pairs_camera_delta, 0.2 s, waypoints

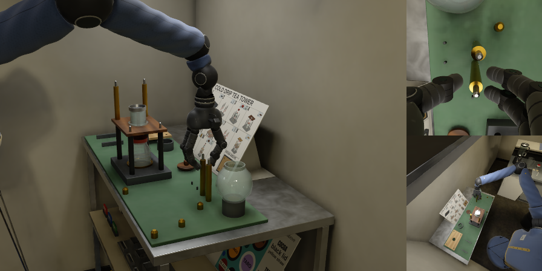R 2 79 1436, -1 95 30, -92 11 -39, 31, tips 0 -28 177, 15 26 178, -15 26 178. Base. Camera 643, 1 -95 -31

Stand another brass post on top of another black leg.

position x=+0 y=+2 z=+1 rotation rx=+0.1 ry=+0.0 rz=+0.0 grip=+1 thumb thumb_x=+0 thumb_y=+0 thumb_z=+0 index index_x=+0 index_y=+0 index_z=+0 middle middle_x=+0 middle_y=+0 middle_z=+0
